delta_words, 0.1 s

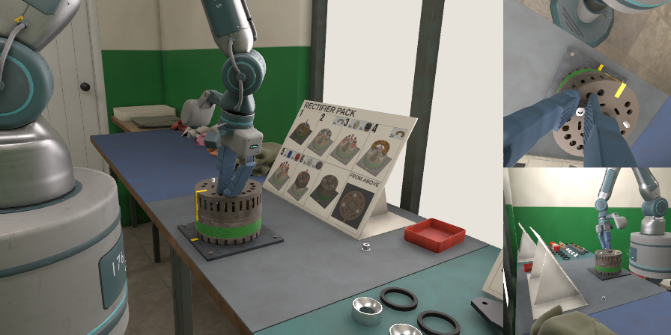R -54 269 789, -16 97 19, -63 -25 74, 12. Camera 399, 0 27 96, 100 0 0

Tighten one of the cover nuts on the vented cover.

R left 1 down 1 away 2 cw 7 close 4
